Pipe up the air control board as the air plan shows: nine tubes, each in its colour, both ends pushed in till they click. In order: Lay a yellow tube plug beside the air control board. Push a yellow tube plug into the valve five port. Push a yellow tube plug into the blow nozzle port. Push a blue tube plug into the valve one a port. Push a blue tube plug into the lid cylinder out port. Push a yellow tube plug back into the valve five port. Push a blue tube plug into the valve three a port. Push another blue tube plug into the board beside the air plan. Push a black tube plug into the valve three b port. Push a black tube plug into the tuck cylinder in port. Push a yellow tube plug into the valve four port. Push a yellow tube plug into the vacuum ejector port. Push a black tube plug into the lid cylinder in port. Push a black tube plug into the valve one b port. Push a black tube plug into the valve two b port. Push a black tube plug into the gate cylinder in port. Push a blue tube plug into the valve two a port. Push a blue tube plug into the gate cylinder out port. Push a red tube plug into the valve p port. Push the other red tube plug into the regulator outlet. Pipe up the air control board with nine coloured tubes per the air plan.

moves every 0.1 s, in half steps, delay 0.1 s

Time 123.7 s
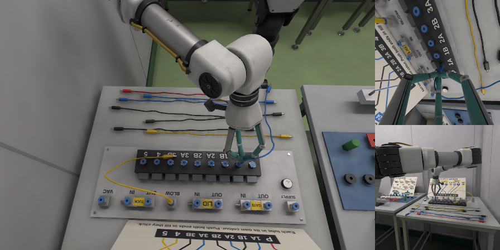C566 R540643290517592464582507557000t500496700i502503700m497505700e464567376

R500510504t500527488i469480482m530479482
R500510502t500529486i466478479m533477479
R502510502
R502512504
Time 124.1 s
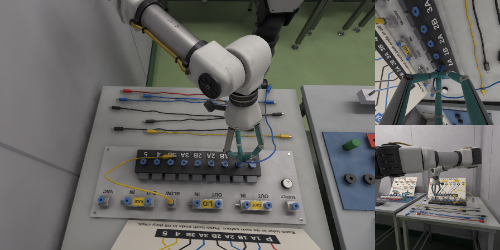C566 R539644290517592464582507557000t500497699i502503700m498505699e463568376

hold
R502514504
R502516502
R502518502
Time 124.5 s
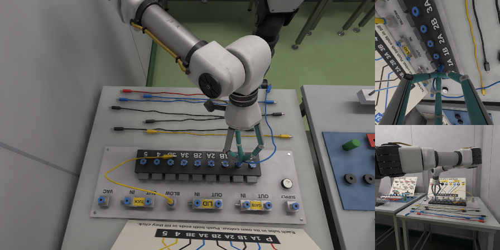C566 R540644290517592463582508557000t500496699i502503699m498504699e463568376

R500518504
R500496502500500500500
hold
hold
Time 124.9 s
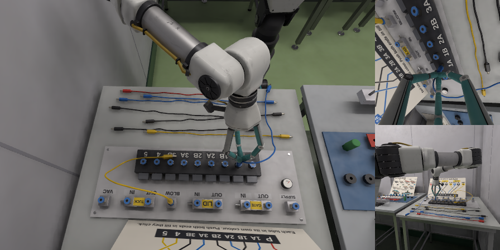C566 R539645290517592464582507557000t500497699i502503700m499505699e463568376

hold
hold
hold
Rt500522490i473483484m524482486
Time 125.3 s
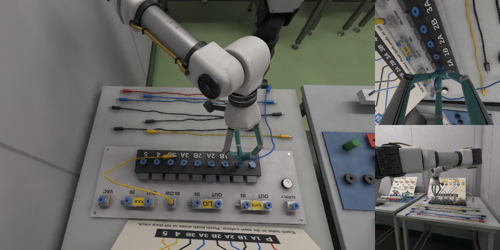C566 R539644290517592464582507557000t500497699i503503700m499505699e463568376

R504498502502500500500t500514495i483489491m514488493
R502494502
R502492502t500516494i481488490m516487492
R502488502t500519492i478486488m519485489
R502488502t500522491i474484486m523483487
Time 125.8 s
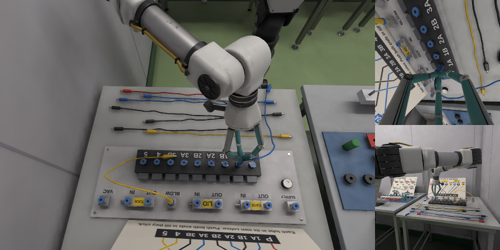C566 R539644290517592464582507557000t500496700i503503700m499505699e463568376

Rt500524489i471482484m526481485
R502494502t500526488i468480481m529479483
Rt500529486i465479478m531478480
Rm531478480
hold
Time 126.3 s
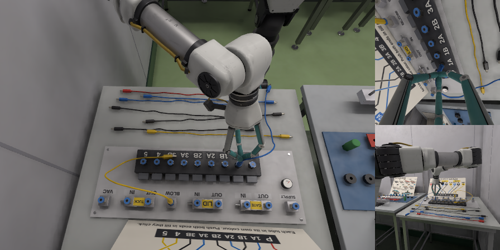C566 R539643290517592464582507557000t500497699i503503700m500505699e463568376

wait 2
Rt500525488i468481481m527479483
R504500502t500509494i484490490m511488492
Rt500490499i506503497m490500499
R504500504t500482501i515508500m481506501
R501496508
R501494512m485507502
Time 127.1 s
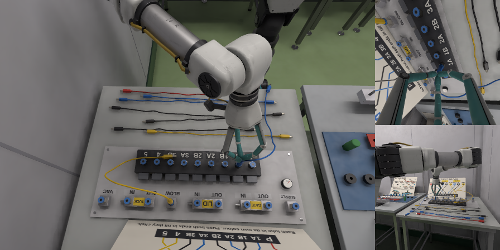C566 R539643290517592464582507557009t500487698i509505698m493505697e463568376

R498490514i503502500
R498490514m499501500
R498490514m502499500
R500490514
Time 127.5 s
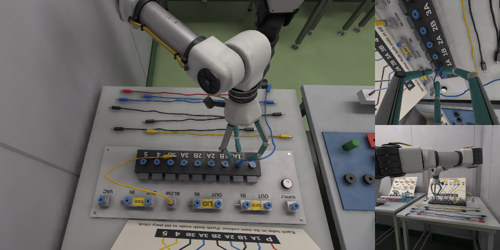C566 R539642292517592464582507557032t500479700i519511700m479512699e462568378

R500488514
R500488514
R500488516
R498490516
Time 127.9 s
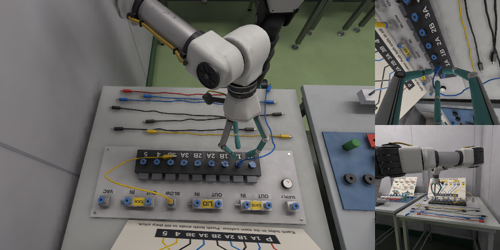C566 R539641294517592464582507557030t500479700i519511699m481511699e461567379

R498490516
R498490514
R498490514
R500490514
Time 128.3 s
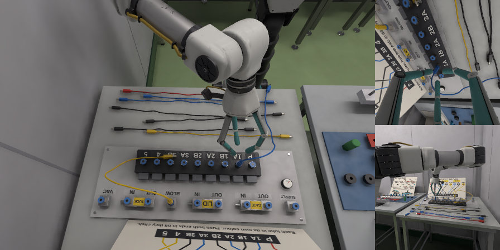C566 R538639296517592464582507557030t500479700i519511699m481511699e460567381

R498490514
R498490514
R498490514
R500492514
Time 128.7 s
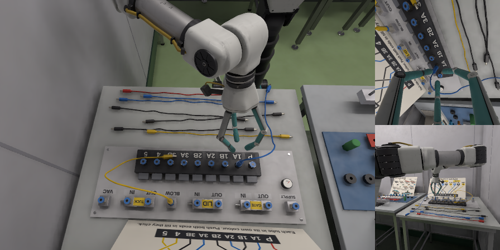C566 R537638298517592464582507557030t500479700i519511699m481511699e459567382

R500492514
R501492512
hold
hold
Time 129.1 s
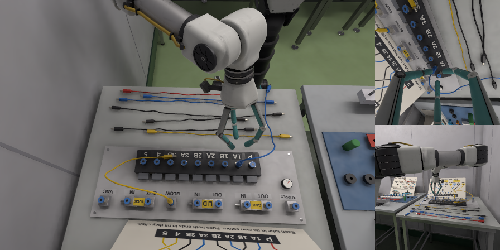C566 R537637300517592464582507557030t500479700i519511699m481511699e459567384

hold
R505488513506502501500m501500500
R509480523512504497500t500501500
R516470536521506496500t500505498i494497498m506497498
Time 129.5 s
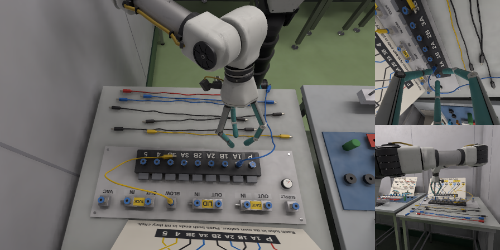C566 R537637301517592466582506557030t500479700i519511699m481511699e459567384

R521466547529506495500t500502500i498499500m501499500
R524466553535508494500t500505499i494497499m506496499
R527470560539508492500t500499501i501500501m499500501e512486481
R531478562541510491500t500504499i495497499m505497499e514488480
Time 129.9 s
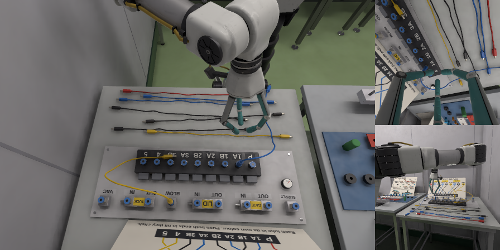C566 R540632310519596480584495553020t500483699i514508699m486508699e460565381

R537486563541510491500t500499501i501500501m499501501
R545498564541510493500i501501501m499501501
R551510564541510493500t500499501i501501501m499501501
R559520565541508493500i501500500m499500500
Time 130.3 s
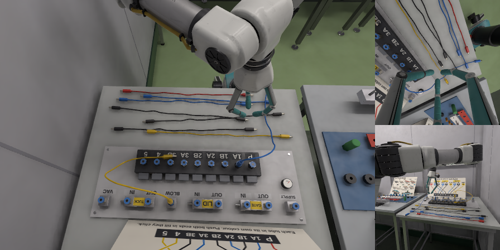C566 R547631323523597505587477544021t500483700i514508700m486509700e464563376

R565526568541508491500t500501500i499499500m501499500
R567532568541510491500
R567536566541510491500i499500500
R563540564541510491500t500501500
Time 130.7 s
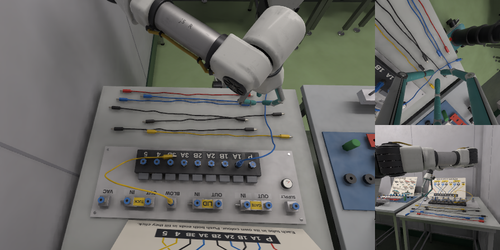C566 R558636335529592526588464532019t500484700i514508700m487508699e468567370

R561544561541510491500i499500500
R555548561541510491500t500505498i494496498m506497498e521540474
R552552558539510490500t500501500i499499500m501500500
R546556558535508492500
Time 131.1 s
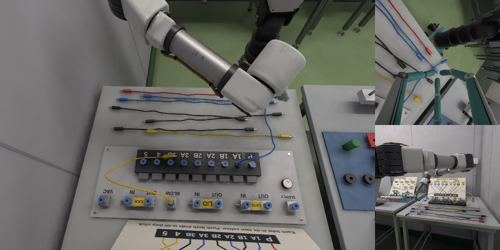C566 R568643346535582545587454517011t500487699i510506699m490506698e472574365

R540560553529508493500
R533566548523506497500
R526568539514504498500
R519560530508502497500
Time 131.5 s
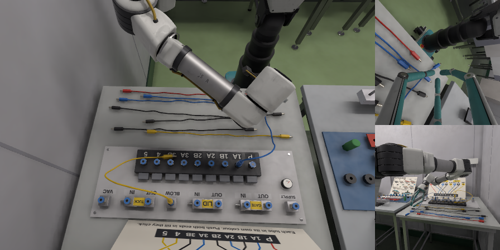C566 R574652354539574555586450507015t500485700i512507699m488507699e474580363

R512546521504502498500
R506526515
hold
R504502504500500500500
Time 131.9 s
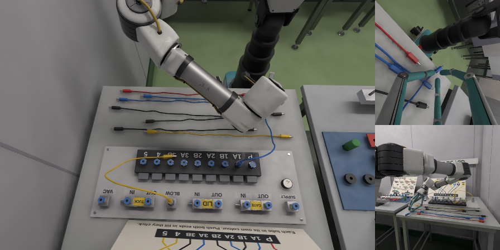C566 R575659358540572557586449505015t500485700i512507699m488507699e475585362

hold
hold
hold
R500504502
R500508504
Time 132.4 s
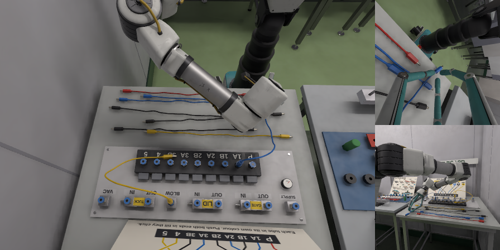C566 R575660358540572557586449505015t500485700i512507699m488507699e475585362

R500512504
R501512506
R502512504500500498500
R502512504
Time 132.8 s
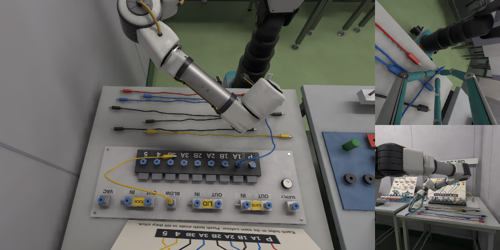C566 R575662358540572557586449505015t500485700i512507699m488507699e475586363

R502512504
hold
R502504502
hold
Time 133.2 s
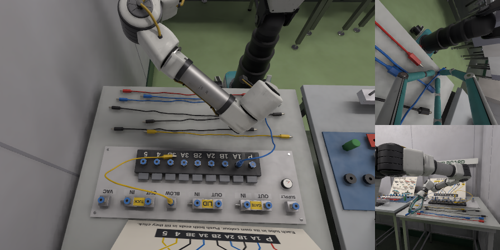C566 R575664359540571557585448505015t500486700i512507699m488507699e475587363

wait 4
R502500502
hold
hold
R504502502t500502500i497499500m502498500
Rt500504500i496498500m504497500
R504502502t500504500i496498500
Rt500504500i496497500m504498500
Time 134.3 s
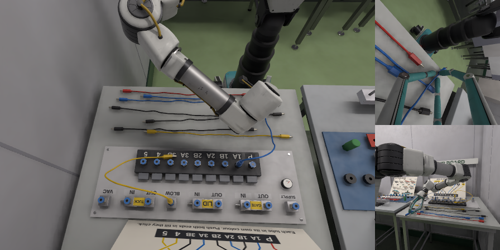C566 R575664359540571557585448505008t500490699i509505699m491505699e475588363

R502500502t500504500i496497500m504498500
Rt500504500i496497500m504498500
Rt500505500i499500500m505497500
Rt500505500m506496500
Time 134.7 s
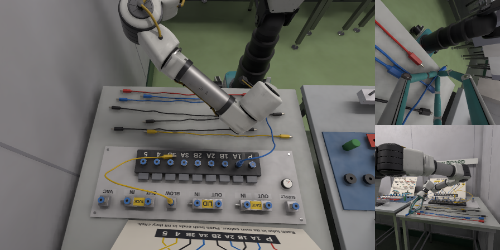C566 R575665359540571557585448505003t500493700i506503700m493505700e475588363

Rt500506499i500500499m507496499
Rt500507499m503497498
Rt500506497i495497498m508494496
Rt500510495i489493495m514490493
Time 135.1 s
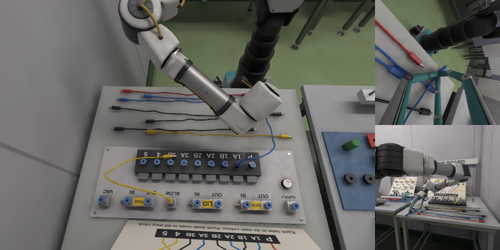C566 R575665359540571557585448505001t500494701i506504700m494505701e475588363

Ri489493496
Rt500511496m514490494
Rt500512496i489493496m515490494
R502490500i488492495m516489493
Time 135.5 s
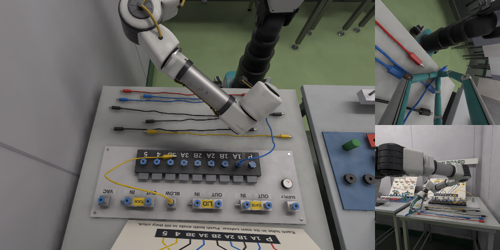C566 R575665359540571557585448505000t500495700i504503699m495505700e475588363

R502484500t500513495m516489492
R500476498i487492494m517489492
R500474498
R498474496t500514495i486491494m518488492
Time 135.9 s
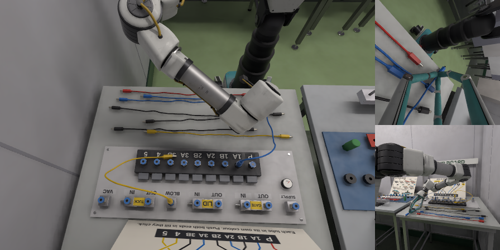C566 R575663358540571557585448505000t500495700i504503699m495504700e475587363

R498476496
R498476496t500515494i486491493m518488491
R500476496i485490493m519488491
R500480498
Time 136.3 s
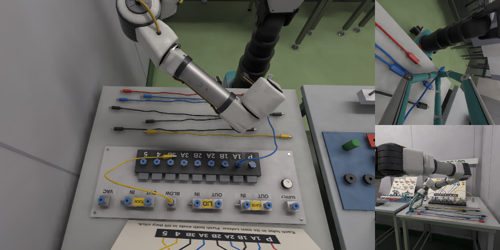C566 R575658357540571557585448505000t500495700i504503699m495504701e475585363

Rt500516494i484490492m520487490
hold
Ri483489492m521486490
Rt500517493m521486489
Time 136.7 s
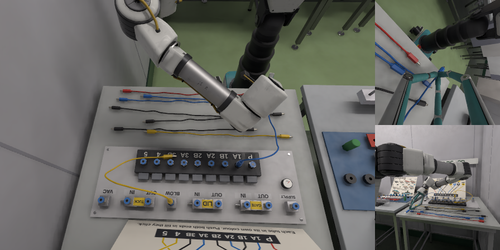C566 R575657357540571557585448505000t500495700i504503699m495504701e475584363

Ri482489491
Ri482488491m522486489
Rt500518493
Rt500518492i481488490m523485488
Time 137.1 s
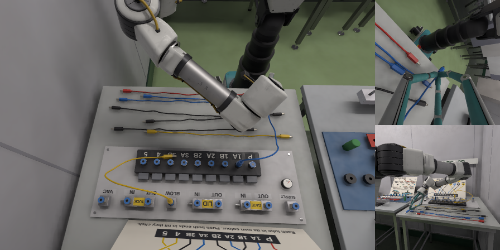C566 R575657357540571557585448505000t500495700i503503699m496504701e475584363

hold
Rt500519492i480487490m524485488
Rm524484487
R502496500t500520492i479487489m525484487
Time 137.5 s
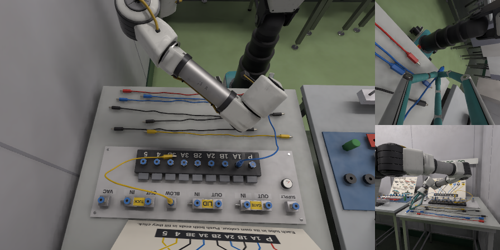C566 R575657357540571557585448505000t500495700i503503699m496504700e475585363

R498484498496498502500
R493468493492496501500t500520491i478486488m526483486
R485446486488494503500t500521491e489462507
R480430478483492504500
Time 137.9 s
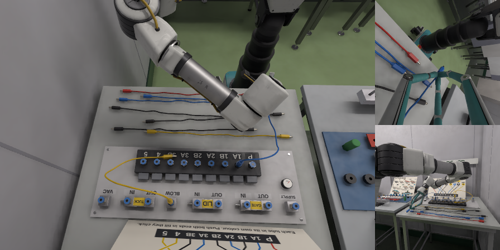C566 R574654356539573556585448507000t500495700i503503699m496504700e474582364

R473422469479492504500
R468420464475490505500
R460422461473490505500
R458426459473488505500
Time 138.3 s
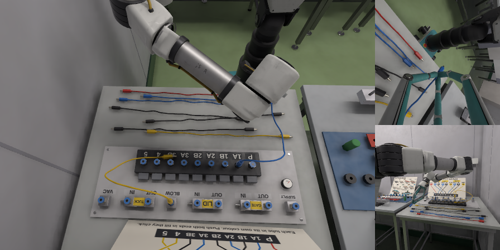C566 R569644351536579550586451516000t500496700i503503699m496504700e472575365

R455432455473488505500
R453436450471488505500
R450436448471488505500
R448436448469488505500
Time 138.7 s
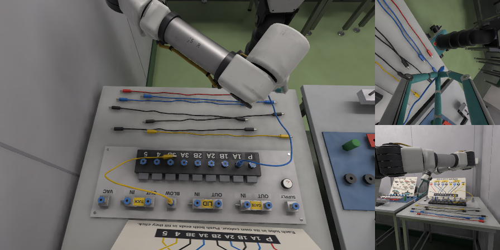C566 R560632341531588537585457530000t500496700i503503699m496504700e469567369

R446438443469488506500
R444442441469488506500
R443446437469488506500
R441450435469488506500e485476524
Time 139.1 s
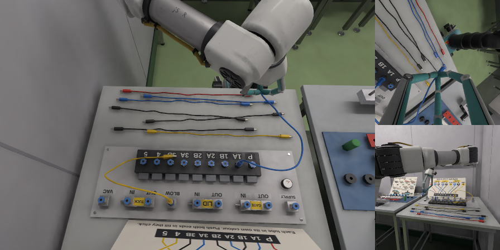C566 R551622330526594523584466543000t500496700i503503699m496504700e466562373

R439454433469488506500e485480524
R439460433469488506500e485482524
R444472431469486506500
R446480429469488505500
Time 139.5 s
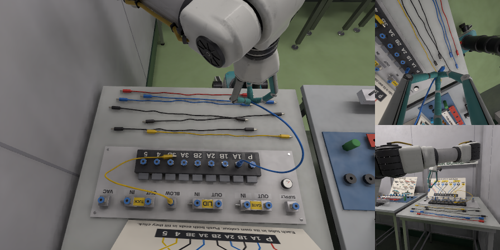C566 R540615318522597508581477554000t500496700i503503699m495504700e464559376

R450490428467486506500
R450496424465488506500
R453502418465486506500
R455506416465488506500
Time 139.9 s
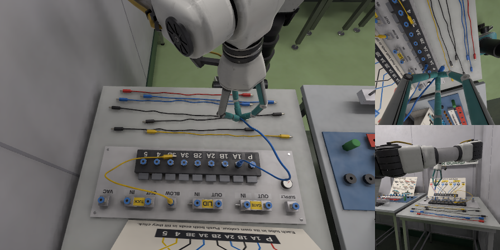C566 R532614306520598493577488562000t500496700i503503699m495504700e463559378

R458510415465486506500i478486488
R462514413463486506500
R470518414463486506500
R478520413465488506500e496514504
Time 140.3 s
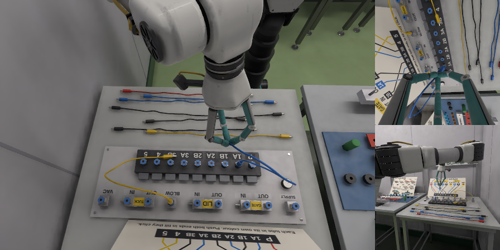C566 R525616290519595476572503569000t500496700i503503699m495504700e462562379

R490526416471490505500
R497532417479494504500
R505548424488496503500
R506562428
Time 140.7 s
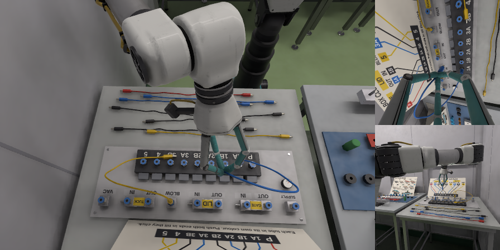C566 R522621272518590461567518572000t500496700i503503699m495504700e464564376

R505568442
R503566458
R503554474
R502540486
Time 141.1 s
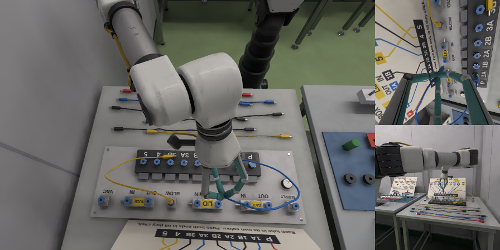C566 R522632262518590460567519572000t500496700i503503699m495504700e467569370

R503524494
hold
hold
hold
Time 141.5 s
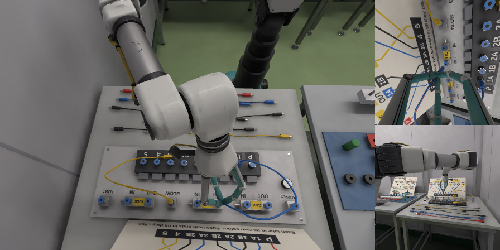C566 R522637261518590459567519572000t500496700i503503699m495504700e468570370

hold
hold
hold
R504494502
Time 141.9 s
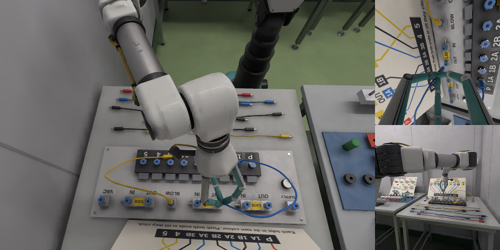C566 R522637261518590459567519572000t500496700i503503699m495504700e468570370

hold
hold
hold
R502496502
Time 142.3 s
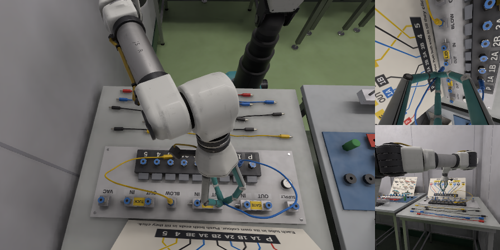C566 R522636261518590459567519572000t500496700i503503699m495504700e468570370

hold
hold
R502500502498500500500
R502504504
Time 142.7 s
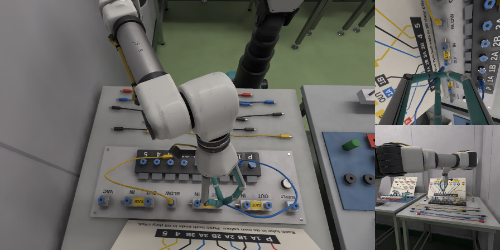C566 R522636261518589459567519572000t500496700i503503699m495504700e468570370

R501510506496500498500
R503510506494500497500
R503512506494500497500
R503510506494500499500
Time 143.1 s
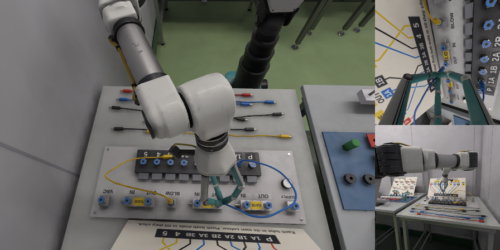C566 R522638261519588457567520571000t500496700i503503699m495504700e467571371

R501512506494500499500
R501512506494500499500
hold
hold
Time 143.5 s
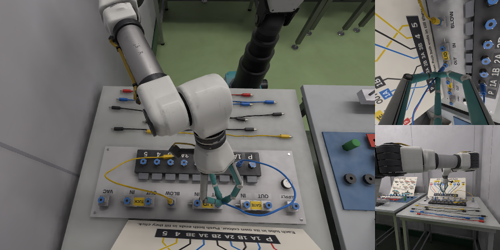C566 R522641261519587454567522571000t500496700i503503699m495504700e466572373

hold
hold
hold
hold
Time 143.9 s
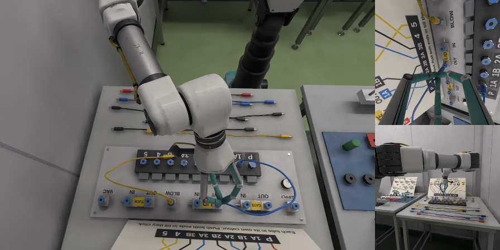C566 R522641262520587454567522571000t500496700i503503699m495504700e465572373

R502498502
R502500502
R502502502
R502502504
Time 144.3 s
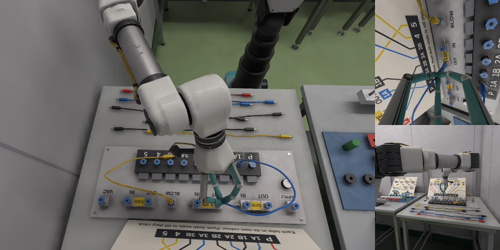C566 R522641262520587454567522571000t500496700i503503699m495504700e465572373

R502502504
R502504502
R502504502
R502504502
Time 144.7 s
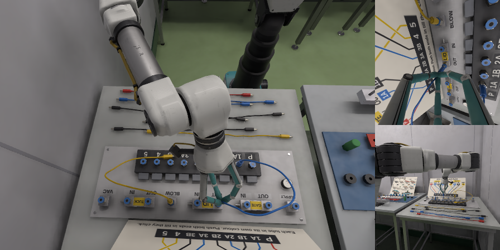C566 R522642262520587454567522571000t500496700i503503699m495504700e465573373

R504504502
R502504502
R502506502
R502506502
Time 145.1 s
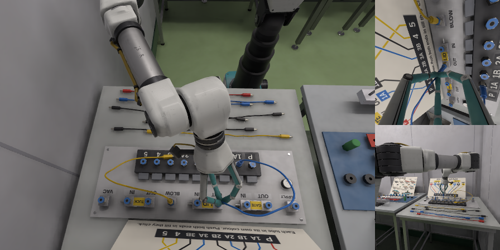C566 R522643262520586454567522571000t500496700i503503699m495504700e465573373

R502506504
R502498502
hold
hold
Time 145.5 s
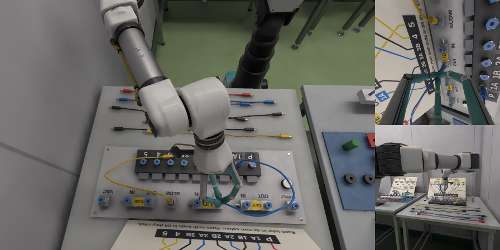C566 R522643262520587454567522571000t500496700i503503699m495504700e465573373

R502496502
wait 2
Ri477485488m528483485
R502498502t500527487i470481482m535479479
R502500502t500528486i469481481m536478478
R502502502
hold
